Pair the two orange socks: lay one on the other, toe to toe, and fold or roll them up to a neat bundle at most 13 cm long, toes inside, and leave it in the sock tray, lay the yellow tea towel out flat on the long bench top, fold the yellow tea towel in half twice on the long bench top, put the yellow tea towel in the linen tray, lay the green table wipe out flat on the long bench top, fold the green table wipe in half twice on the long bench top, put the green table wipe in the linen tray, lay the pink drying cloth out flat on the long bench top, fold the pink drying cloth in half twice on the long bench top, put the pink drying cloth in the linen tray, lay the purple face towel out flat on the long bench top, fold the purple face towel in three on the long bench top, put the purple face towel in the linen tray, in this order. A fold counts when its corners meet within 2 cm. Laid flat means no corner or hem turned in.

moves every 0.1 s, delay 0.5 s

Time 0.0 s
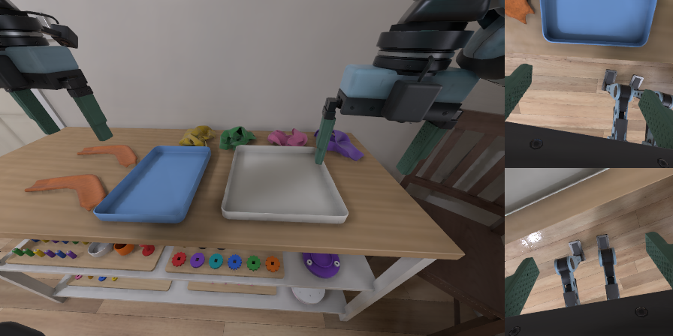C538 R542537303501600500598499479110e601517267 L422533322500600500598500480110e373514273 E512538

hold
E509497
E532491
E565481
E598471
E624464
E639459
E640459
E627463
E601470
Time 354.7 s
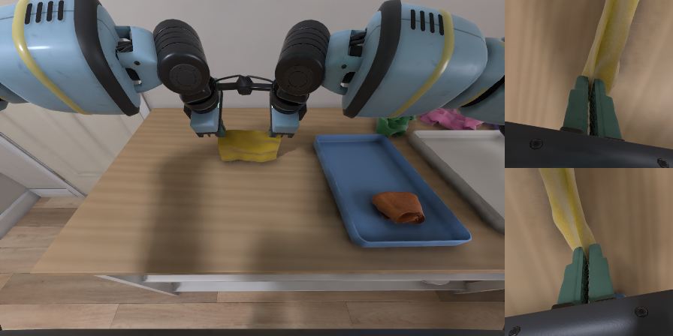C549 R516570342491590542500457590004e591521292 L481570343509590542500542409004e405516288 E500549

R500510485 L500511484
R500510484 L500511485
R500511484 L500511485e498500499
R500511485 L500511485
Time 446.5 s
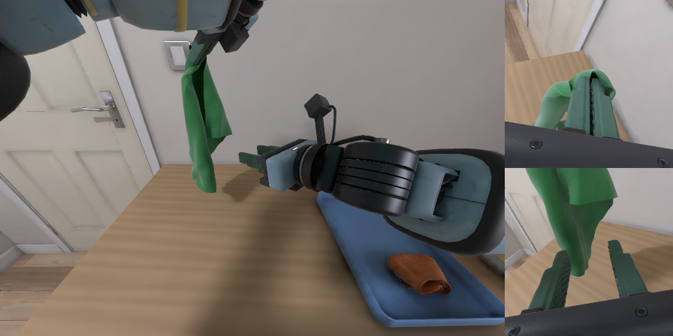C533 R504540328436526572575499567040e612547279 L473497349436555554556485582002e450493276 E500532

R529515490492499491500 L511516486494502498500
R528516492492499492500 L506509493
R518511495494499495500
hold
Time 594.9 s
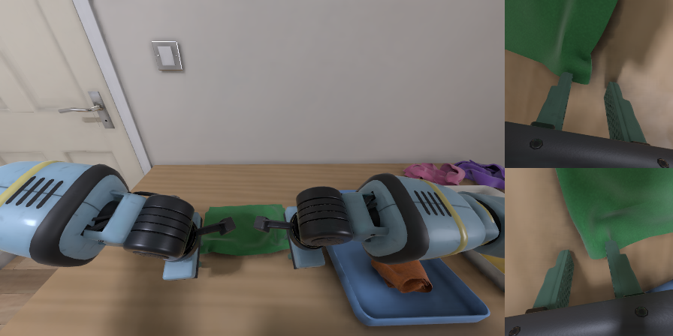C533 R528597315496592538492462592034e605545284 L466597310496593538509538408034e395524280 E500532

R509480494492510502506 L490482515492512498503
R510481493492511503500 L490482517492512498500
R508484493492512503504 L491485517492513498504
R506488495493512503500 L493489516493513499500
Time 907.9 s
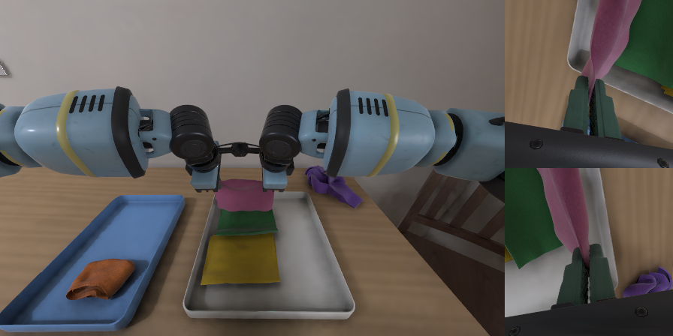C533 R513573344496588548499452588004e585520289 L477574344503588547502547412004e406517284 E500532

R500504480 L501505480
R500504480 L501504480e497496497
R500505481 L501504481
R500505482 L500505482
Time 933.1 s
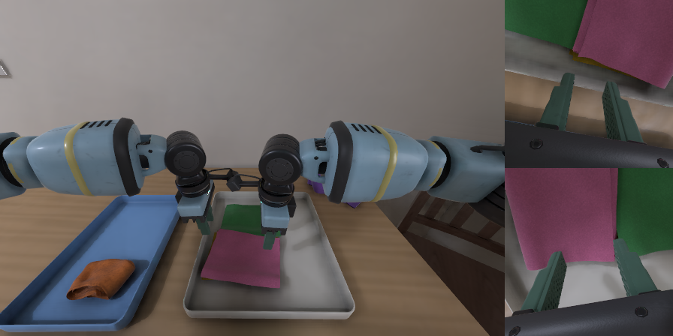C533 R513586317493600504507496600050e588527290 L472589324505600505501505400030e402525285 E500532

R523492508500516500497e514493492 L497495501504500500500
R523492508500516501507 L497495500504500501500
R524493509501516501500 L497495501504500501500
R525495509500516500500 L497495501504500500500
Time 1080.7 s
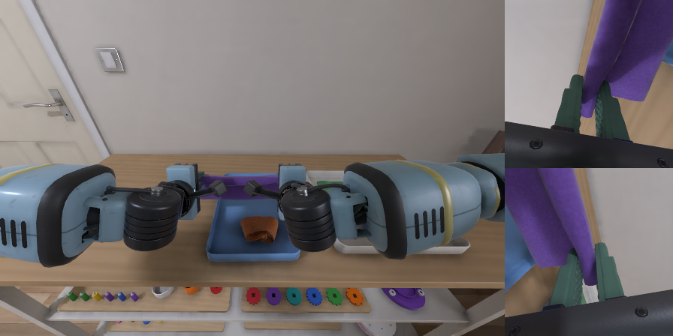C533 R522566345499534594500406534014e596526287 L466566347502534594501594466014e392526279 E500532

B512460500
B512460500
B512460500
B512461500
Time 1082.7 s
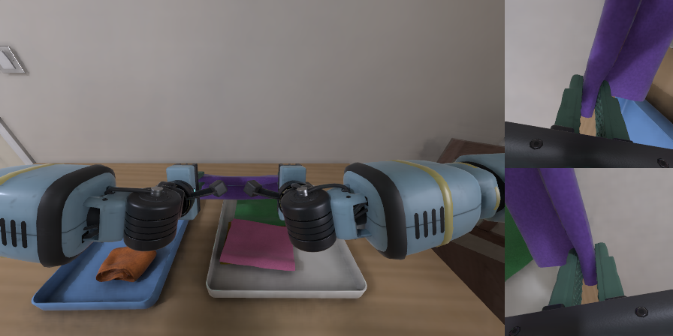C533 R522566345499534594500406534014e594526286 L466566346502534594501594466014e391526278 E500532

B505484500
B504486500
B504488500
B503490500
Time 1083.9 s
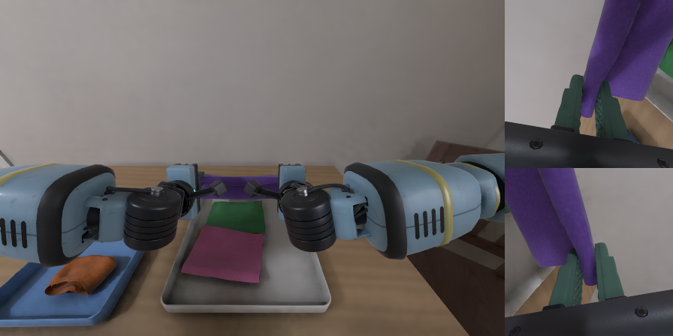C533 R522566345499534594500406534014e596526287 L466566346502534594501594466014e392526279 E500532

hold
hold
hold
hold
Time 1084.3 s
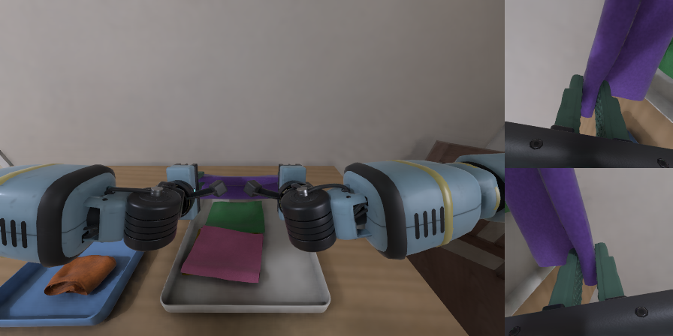C533 R522566345499534594500406534014e596526287 L466566347502534594501594466014e392526279 E500532

hold
R501501503 L501501502
R502502506 L503502505
R504504508 L505504508
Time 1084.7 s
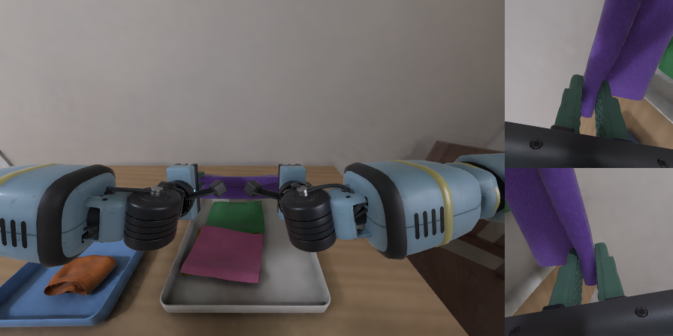C533 R522566345499534594500406534014e596526287 L466566347502534594501594466014e392526279 E500532

R505505509 L505505509
R505506510500499500500 L504506509
R504507510 L504507508
R503509509 L503509508
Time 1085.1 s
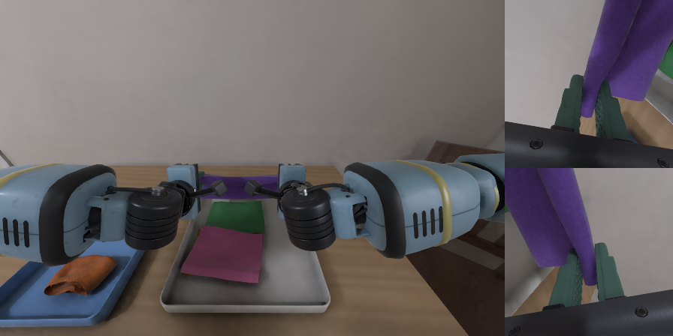C533 R522566347499534594500406534014e596527287 L466566348502534594501594466014e393526279 E500532

R503510508 L502510508500499500500
R502510507 L500511507
R501510506 L500511506
R500511506 L499511506
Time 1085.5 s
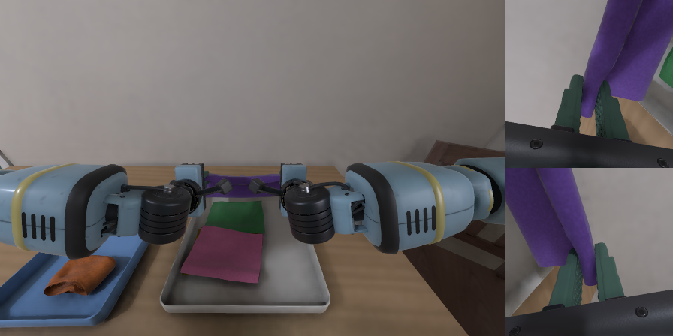C533 R524569351498534594500406534014e598529286 L469569352502534594501594466014e395528282 E500532

R500512505e497504502 L500512504e503504502
R500512503499500500500 L501512503499500500500
R501511500498500500500 L501512500498500500500
R500511495497500500500 L500512495497500500500
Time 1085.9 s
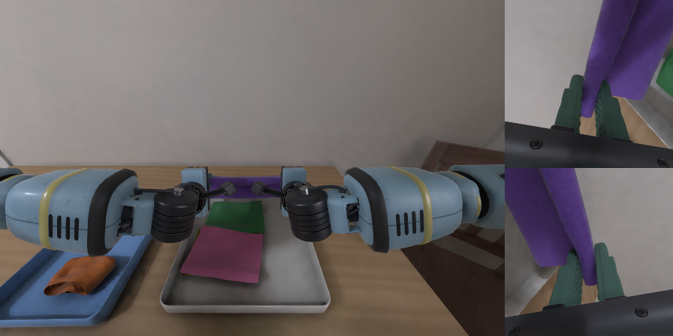C533 R525573354498534594500406534014e598532287 L469573355501534594501594466014e397531283 E500532

R499509491496500500500 L499509491496500500500
R499508489495500500500 L499508489495500500500
R500508488495500500500 L499508488495500500500
R501508488495500500500 L499507488494500500500
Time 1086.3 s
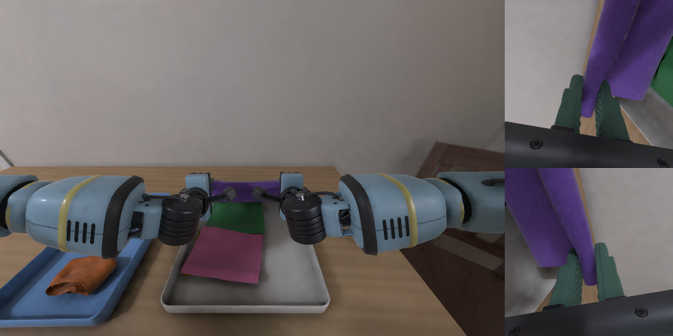C533 R525579355498535594500406535014e597535288 L469579356501535594501594465014e398534285 E500532

R501508488494500500500 L500507487494500500500
R500508488493500500500 L500507488494500500500e499495499
R500509489493500500500 L500508488493500500500
R501509490492500500500 L500508489492500500500
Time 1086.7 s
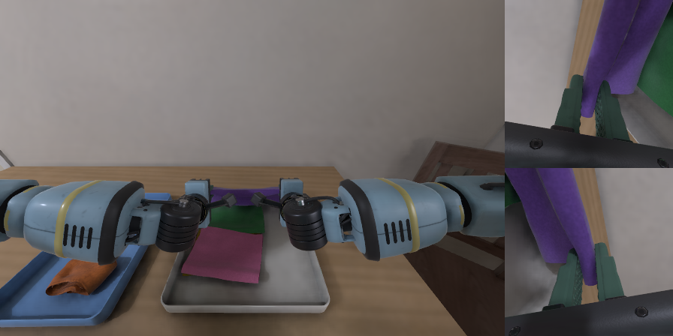C533 R525583351498541591500409541014e597536288 L469583352501541591501591459014e397534284 E500532

R501508490492500500500e500493499 L500509490492500500500
R500508492494500500500 L500508493493500500500
R500506495496500500500 L500506495495500500500
hold
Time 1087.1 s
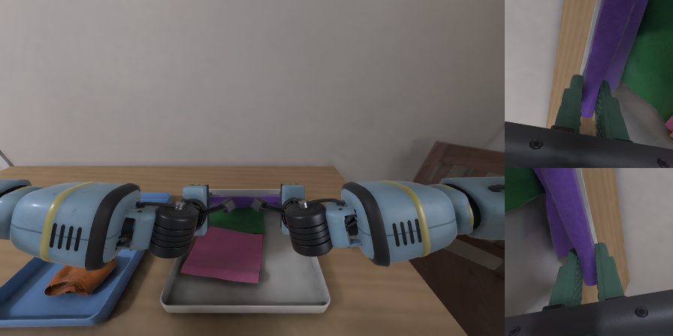C533 R525586346498550587500413550014e598535287 L469586346501550587501587450014e396532283 E500532

R501501499499500500500
hold
hold
R500502499499500500500 L500502499499500500500
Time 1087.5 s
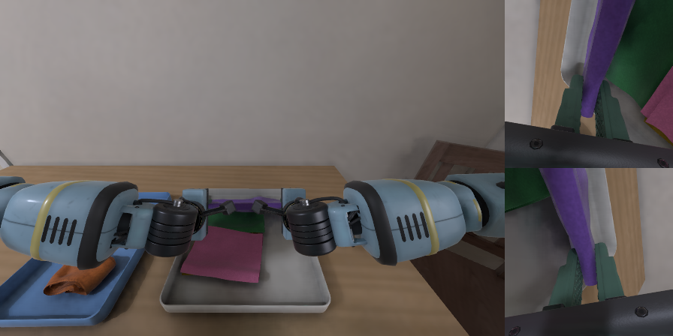C533 R525588342497558582500418558014e599534287 L469589342501559581501581441014e396532283 E500532

R500505498497500500500 L500504497497500500500
R500507496496500500500 L500506495496500500500
R500509495495500500500 L500507494495500500500
R500510494494500500500 L500507494495500500500
R500510494494500500500 L500506495495500500500
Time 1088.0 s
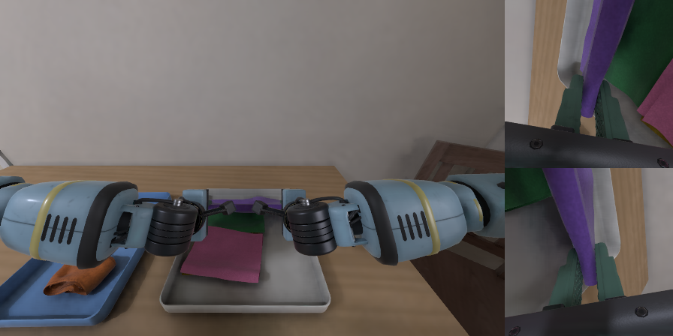C533 R525589342497559581500419559014e599534287 L469589342502559581501581441014e396532283 E500532

R500509494495500500500 L500506495495500500500
R500509495496500500500 L500505496495500500500
R499507496496500499500 L500503497496500500500
R499505497 L500502498497500500500
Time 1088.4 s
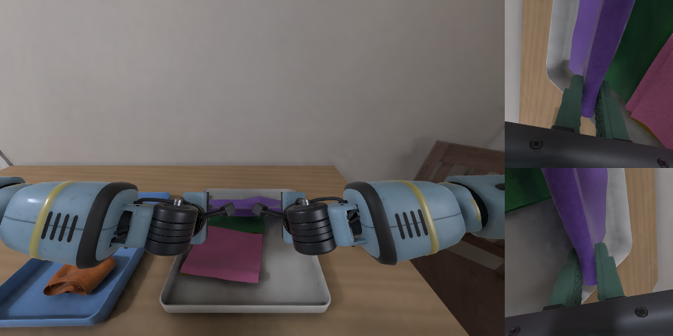C533 R525593340497565576500424565014e599535287 L469592340502564576501576436014e396532283 E500532

R500502498499500500500 L500501499499500500505
hold
R500500500 L500500500
hold
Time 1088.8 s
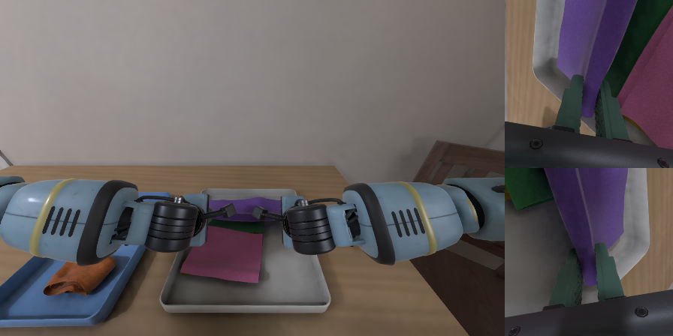C533 R525596337498570571499429570014e598536287 L469594338502570571501571430013e396532283 E500532

hold
hold
R500498501500500500514 L500498502500500500514
R500496502500500500524 L499495504500500500526
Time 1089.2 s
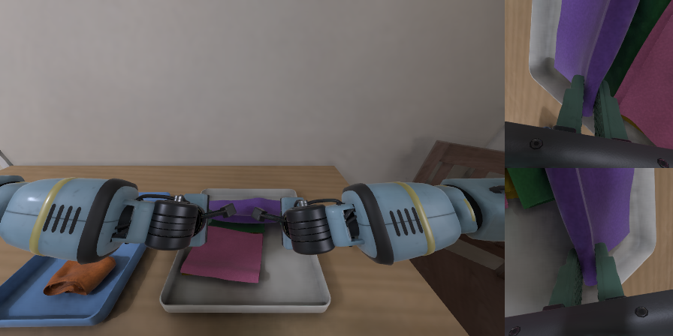C533 R525597337498570571500429570014e599536287 L469594338502570571501571430012e396532283 E500532

R501496501 L499493502
R503497498500500500507 L498492499500500500511
R503498495 L498492495
R503499492 L497492492
R504499489 L497493490
R504498488 L496493488
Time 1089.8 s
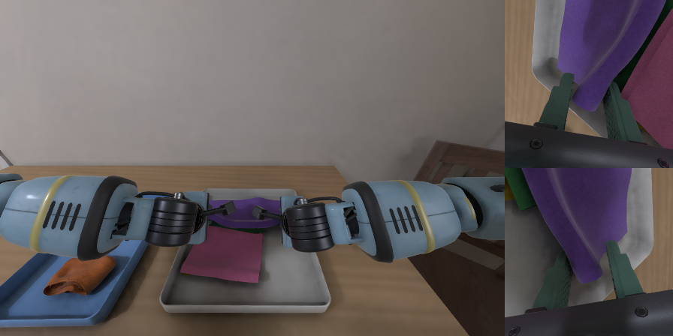C533 R525596337498570571500429570038e599536287 L469592339502570571501571430038e396531282 E500532

R503495486 L496493486
R502491486499500500503e502490497 L497493486499499500503e496489495
R502490491497500500500 L497493489497499500500
R502489496496500500507 L498493494495500501506
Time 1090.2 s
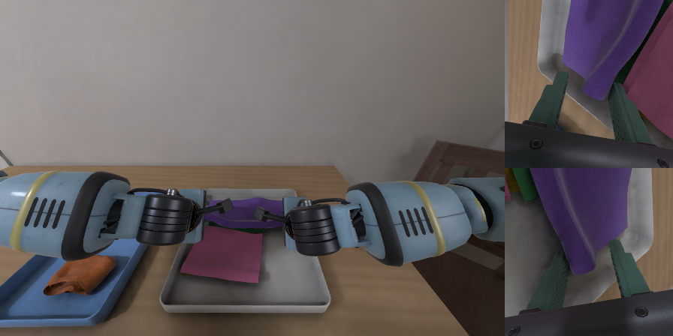C533 R527595334498570571500429570042e601535286 L467589336502570571501571430042e394530281 E500532

R503487498493500500500 L497491496493500500500
R503484499490500500508 L497490496491500500508
R503484499488500500500 L497490496488500500500
R503486499487500500507 L497491498487500500507
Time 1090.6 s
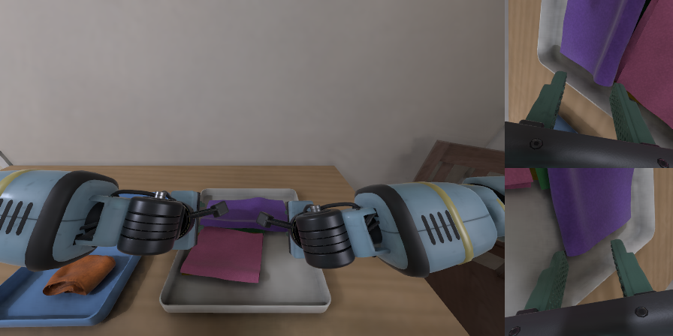C533 R528591329498572569500431572051e602532285 L466585330501572569501569428051e392526279 E500532

R503490501487501499500 L497493501486500500500
R503491505487500499507 L497493504486500500508
R503491508486500500500 L497494507486500500500
R503492510486500500507e494494502 L497495510487500500507
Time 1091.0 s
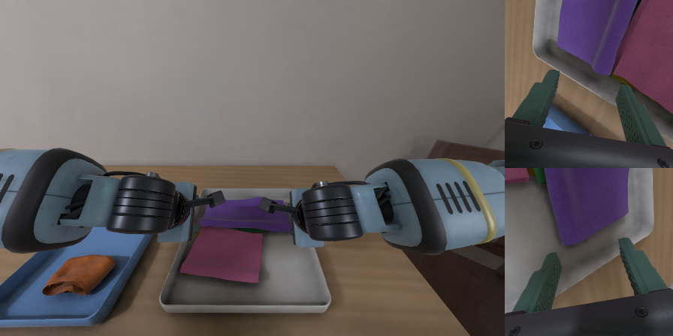C533 R529585328497580560499440580060e604527283 L465582328501580560501560420059e391522277 E500532

R502493512486500500500 L497497512487500500500
R502494514487500500509 L498497514487500500508
R502497514488500500500 L498497515487500500500
R502497514489500500500 L500497516489500500500
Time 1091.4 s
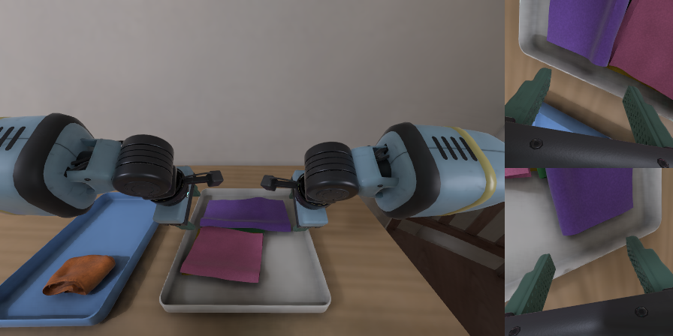C533 R530580330498591542499458591074e603525283 L463578329501591542501542409074e392520277 E500532

R501499512492500500500 L500498513492500500500
R500500508495500500500 L500499509495500500500
hold
R500500501
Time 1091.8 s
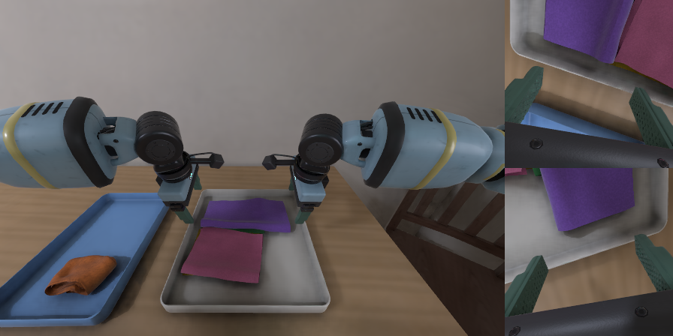C533 R531579336498598521499479598090e598525285 L462578336501598521501521402089e397521281 E500532

R500500500500500500500 L500500500500500500500
hold
hold
R503496491 L497496490
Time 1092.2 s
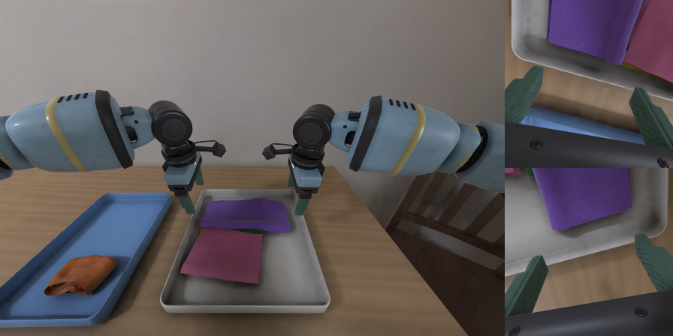C533 R532578339498599515499485599090e594526287 L462577339501599514501514401089e401522284 E500532

R506492480 L494492479501500500500e485491489
R508487471501501500500 L492488470
R509485465 L492486464501500500500
R510484463501500500500e522488484 L490486462
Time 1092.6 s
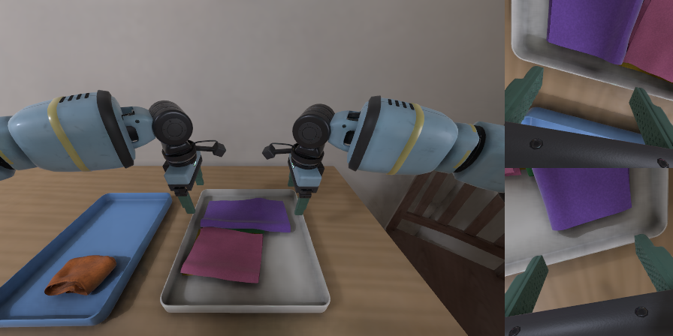C533 R532578339498599514499486599090e594526287 L462577339501599514501514401089e401522284 E500532

R510484462 L489486462e478491479
R510485461 L489487461500500500500
R510485462500500500500 L490486461501500500500e479502483
R510485462 L491487461
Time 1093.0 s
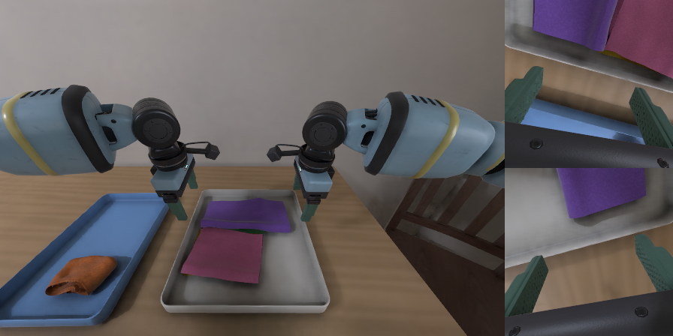C533 R535574328498599516500484599090e602524283 L459573328501599516501516401089e393520278 E500532

R510486463500500500500 L491487464e484505486
R509489471 L493489472500500500500e489507491
R506492481500500500500 L495493482
R502496492 L497497492
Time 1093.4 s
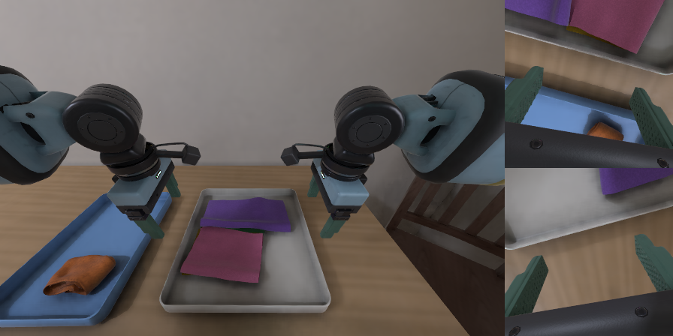C533 R539567311498598517500483599090e611518276 L455566311502598517501517402089e384517269 E500532

L499500498
R500500500
hold
hold
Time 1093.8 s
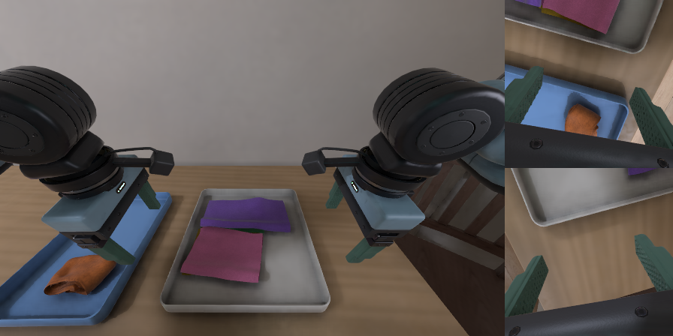C533 R542562299498598518500482598090e617516270 L452562299502598518501518402089e378519265 E500532

hold
hold
hold
hold
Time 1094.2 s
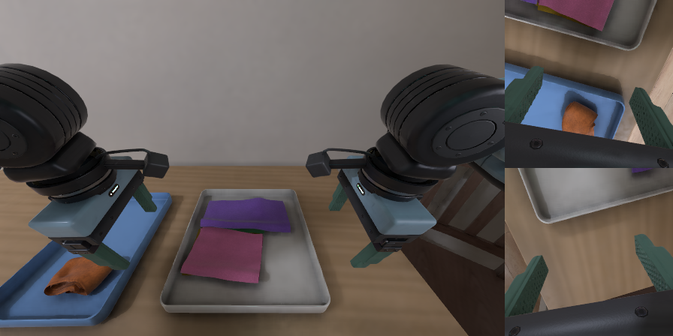C533 R543562298498598518500482598090e617516270 L452562298502598518501518402089e378519264 E500532

hold
hold
hold
hold
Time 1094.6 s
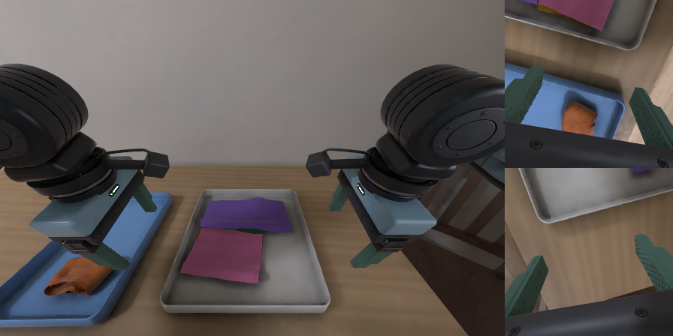C533 R543562298498598518500482598090e617516270 L452562298502598518501518402089e378519264 E500532

hold
hold
hold
hold
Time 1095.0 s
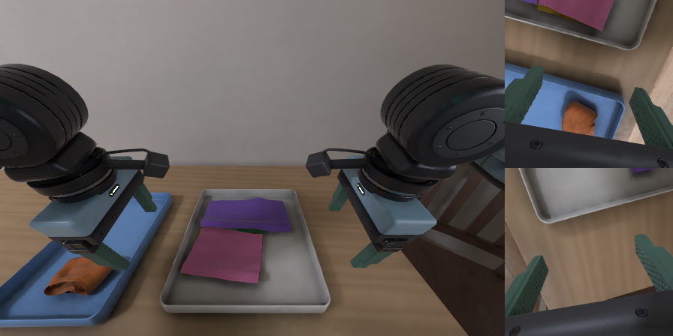C533 R543562298498598518500482598090e617516270 L452562298502598518501518402089e378519264 E500532

done
